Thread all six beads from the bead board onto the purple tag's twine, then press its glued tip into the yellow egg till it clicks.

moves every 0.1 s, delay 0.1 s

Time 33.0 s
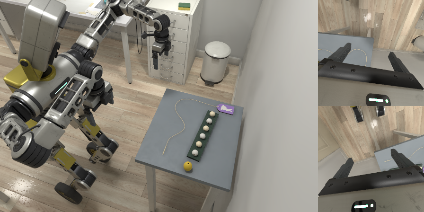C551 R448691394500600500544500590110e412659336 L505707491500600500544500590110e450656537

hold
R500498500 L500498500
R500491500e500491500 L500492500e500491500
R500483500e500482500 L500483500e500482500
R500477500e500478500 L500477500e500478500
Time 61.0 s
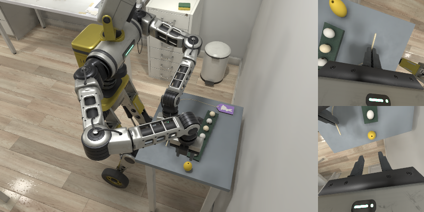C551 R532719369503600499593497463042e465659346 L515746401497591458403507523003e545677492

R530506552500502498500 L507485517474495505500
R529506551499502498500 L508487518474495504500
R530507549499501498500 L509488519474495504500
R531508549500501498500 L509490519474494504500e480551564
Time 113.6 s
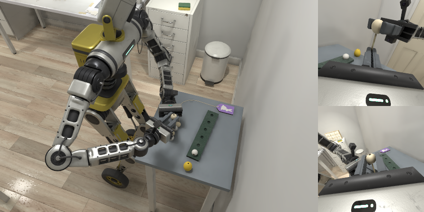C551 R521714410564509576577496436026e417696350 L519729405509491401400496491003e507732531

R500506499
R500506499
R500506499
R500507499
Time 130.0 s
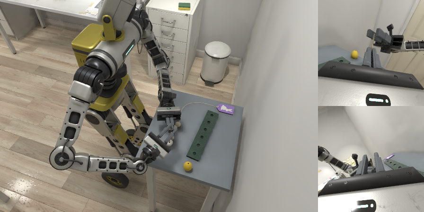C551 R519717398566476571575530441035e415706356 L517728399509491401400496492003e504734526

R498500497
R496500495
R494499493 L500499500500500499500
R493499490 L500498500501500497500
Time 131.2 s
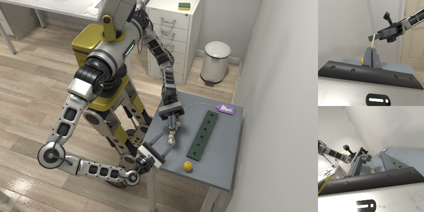C551 R514717381566496575573524436054e412689349 L519720395501500400419558499003e514730522

R504503480490500504500 L508491487507503463500
R506503480490500504500 L509492486507502463500e519487484
R508504480491500504500 L510494485507502463500e518486483
R509507480491499504500 L511496484507503463500e516486482
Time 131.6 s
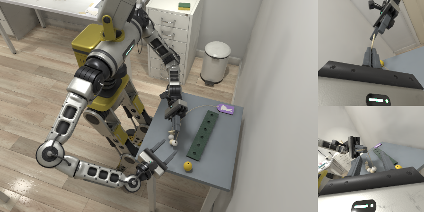C551 R516718373566509575573519434054e415686346 L523717390500509400457590508003e522724515

R509509482491499504500 L511497484507504463500
R510510484491500504500 L509498483506507463500
R510513486490500504500 L509500483506510464500
R511516488490500504500 L509502483506512464500
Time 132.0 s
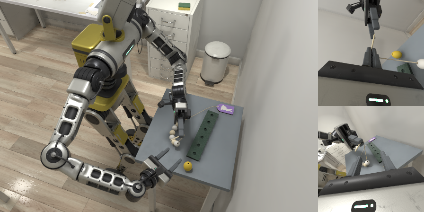C551 R521723364564525573572513432054e420688346 L528716382499520402520596520003e534711507

R511519491491500504500 L509503484506513464500
R511520495491500504500 L509505484506514465500
R511519498490500504500 L509507484506514466500
R511519500491500504500 L508509485506513466500
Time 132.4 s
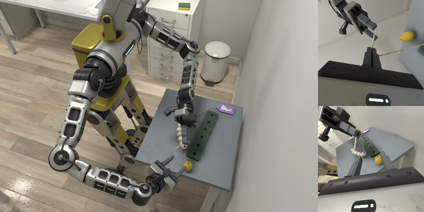C551 R526731362561539568572508431054e425692346 L532718374493531405571569517003e544688497

R510518502491500504500 L507511486505513466500
R508517504492499504500 L506512489505512467500
R506515505493500503500 L505513492505511469500
R506513505493500503500 L504513493505510472500
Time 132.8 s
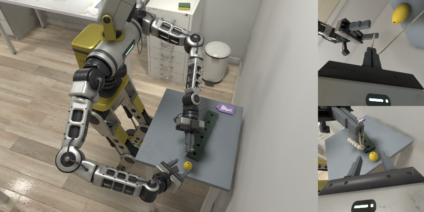C551 R529739363559550563572504431054e429694346 L534724369494542409597524505003e543674486

R506511505494500503500 L503512494504508478500e493493485
R505509504495500502500 L501511496503505486500e495501491
R503508503496500501500 L500510498501503493500
R502505502498500501500 L500507498500501497500
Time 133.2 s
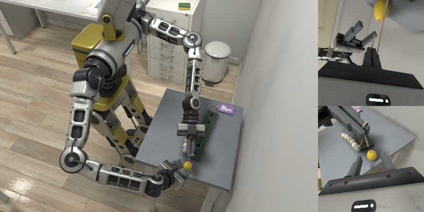C551 R531743365557557559572500431054e431695347 L535728367497547412600500496003e540673481

R501503501498500501500 L501504499
R501502501 L501502499
L500502500
hold
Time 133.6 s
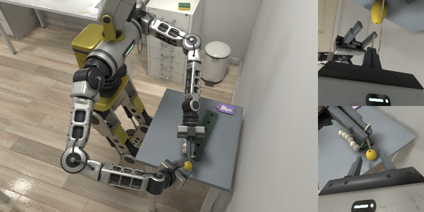C551 R532744366556559558572500431054e432695347 L535730367497547412600499496003e540674481

hold
R501504502 L500501501
R502510505 L500503501
R504514507 L500505502
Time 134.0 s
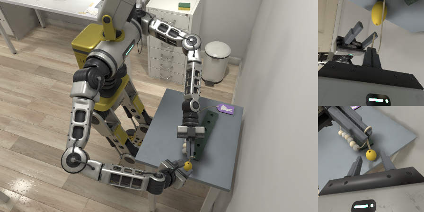C551 R532746367556559558572500431054e432696347 L535731367497547412600500496003e540675481

R507516507 L500506502
R508516508 L500506503
R508514510 L500505503
R507510508 L500503502
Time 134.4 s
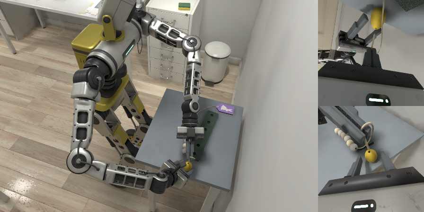C551 R535753370556559558572500431054e436701349 L535733368497547412600500496003e540677482

R505506505 L500502501
hold
hold
R500500500500500500460
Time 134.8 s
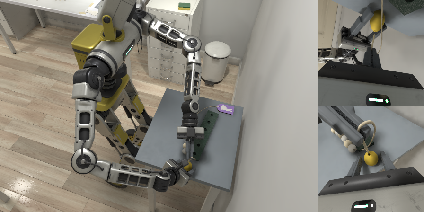C551 R537755372556559558572500431054e437702350 L535734369497547412600500496003e540678483

R500500500500500500460
R500500500500500500460
R500500500500500500490
R500500500500500500490
R500500500500500500490
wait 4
L500501500
L500502500
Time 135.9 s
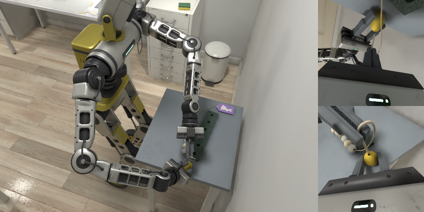C551 R537755372556559558572500431036e437702350 L535734369497547412600500496003e540678483

L499503500
L499503501
L500504501
L501505500
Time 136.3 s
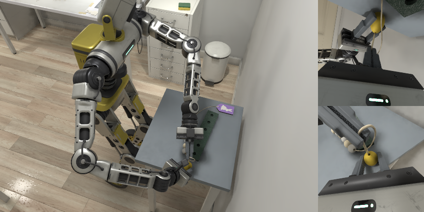C551 R537755372556559558572500431036e437702350 L535735369497547412600500496003e540680483

L500506500
L500506500
L500506501
L500507501
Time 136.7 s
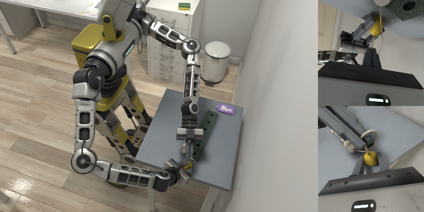C551 R537755372556559558572500431036e437702350 L535737369497547412600500496003e540682483

L500506500
L500506500
L500506500
L500507500
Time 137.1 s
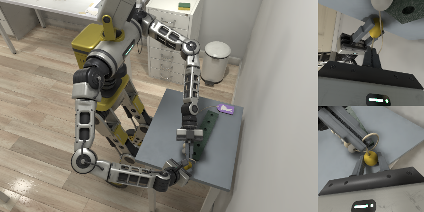C551 R537755372556559558572500431036e437702350 L535739369497546411600499496003e539683483

L500506500
L500505500
L500505500
L501506500
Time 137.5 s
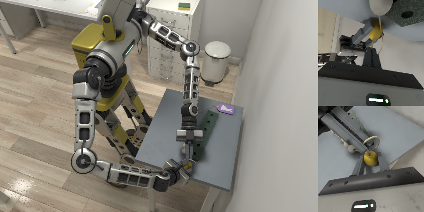C551 R537755372556559558572500431036e437702350 L535740369497546411600499496003e539684483

L501507500
L500501500
hold
hold
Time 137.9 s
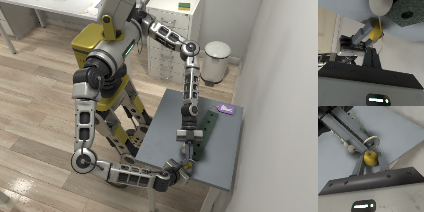C551 R537755372556559558572500431036e437702350 L535740369497546411600499496003e539684483

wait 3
L500499500
L500498500
hold
hold
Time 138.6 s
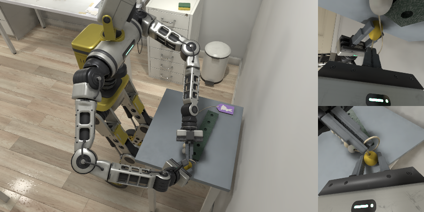C551 R537754372556559558572500431036e437702350 L535739369497547412600499496003e539683483

hold
L500500500
R500502500500500500514 L499502500
hold
R500501500
hold
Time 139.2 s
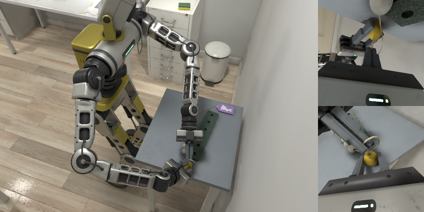C551 R537755372556558558572499431036e437702350 L535740369497547412600499496003e539684483

hold
hold
R499498499
R493491493
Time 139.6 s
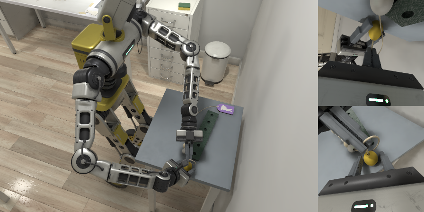C551 R537755372556559558572500431050e437702350 L535740369497547412600499496003e539684483

R486483486
R479473479
R475465474
R473463473
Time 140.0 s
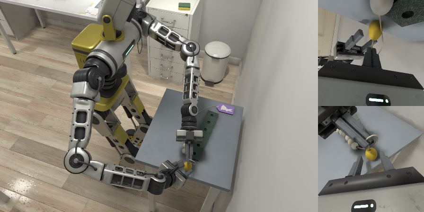C551 R528743363557559558572499431050e429693346 L535740369497547412600499496003e539684483

R474465475
R481473481
R489483488 L500501500501500500527
R496492494
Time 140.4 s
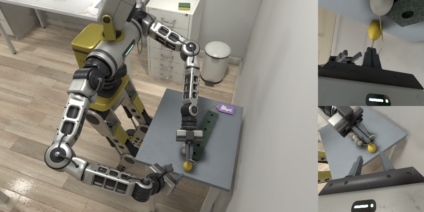C551 R520731354556559558572499431050e422682344 L535740369497547412600499496003e539683482

R499498497
hold
L501499502
L501495510
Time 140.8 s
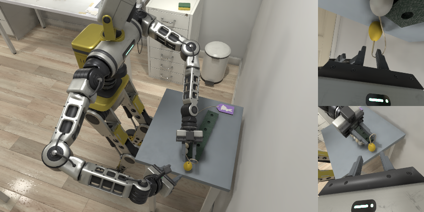C551 R519731354556559558572500431050e422682344 L535740369497547412600500496030e539683483

L501488520
L503479529e517495535
L503471534e518487539
L502466533e516478535
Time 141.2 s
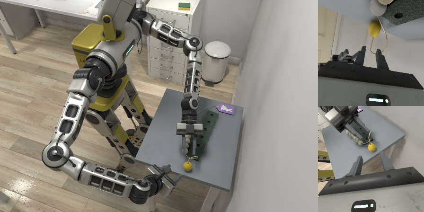C551 R519731354556558558572500431050e422682344 L536733379497547412600500497030e546680496

L501465528e512474529
L499472520e508476522
L499482512e504484512
L499492505e502492507
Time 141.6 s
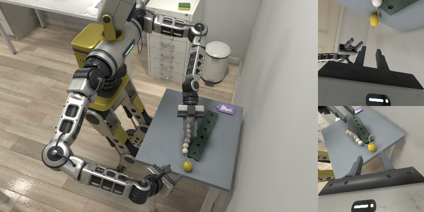C551 R519731354556559558572500431050e422682344 L536720390497547412600499496030e549671506

Le500497501
L500500500
L500500500
hold
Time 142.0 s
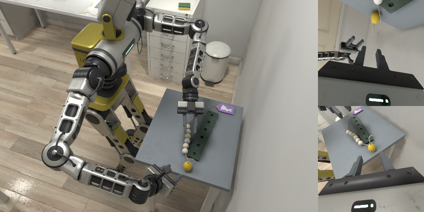C551 R519731354556559558572500431050e422682344 L536718391497547412600499496030e550670507

hold
hold
hold
hold
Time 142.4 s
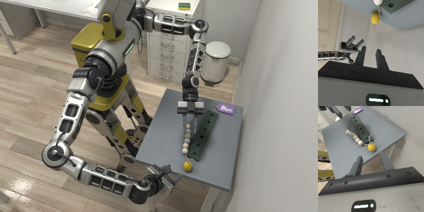C551 R519731354556559558572500431050e422682344 L536719391497547412600500496030e550670507

hold
hold
hold
hold
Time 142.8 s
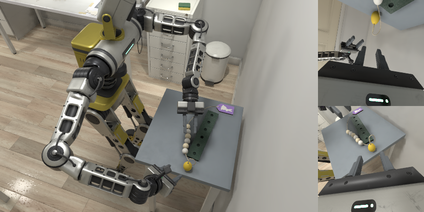C551 R519731354556559558572500431050e422682344 L536719391497547412600499496030e550670507

done
